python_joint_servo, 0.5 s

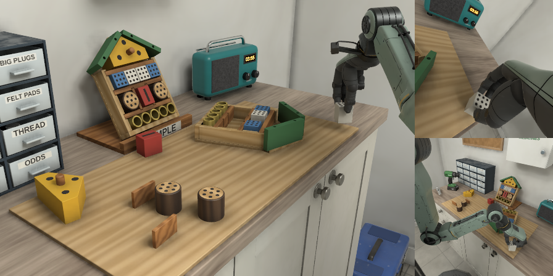R joints 43 -8 129 -4 -84 5, 392 -283 85, 0 -1 -100, 65 -76 1, 32, tips 19 29 148, 30 80 150, 8 81 150, -13 49 71. Torso joints 776. Base. Camera -59 805 469, 60 -69 -40, -76 -65 0
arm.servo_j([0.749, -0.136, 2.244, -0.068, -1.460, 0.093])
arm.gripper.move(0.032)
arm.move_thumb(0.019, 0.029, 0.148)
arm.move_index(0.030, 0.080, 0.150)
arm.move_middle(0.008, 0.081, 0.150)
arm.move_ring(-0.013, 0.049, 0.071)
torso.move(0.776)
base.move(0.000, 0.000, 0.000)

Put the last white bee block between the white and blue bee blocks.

arm.servo_j([0.615, -0.044, 2.371, 0.021, -1.676, -0.087])
arm.gripper.move(0.018)
arm.move_thumb(0.021, 0.053, 0.142)
arm.move_index(0.029, 0.067, 0.147)
arm.move_middle(0.007, 0.071, 0.146)
arm.move_ring(-0.014, 0.052, 0.068)
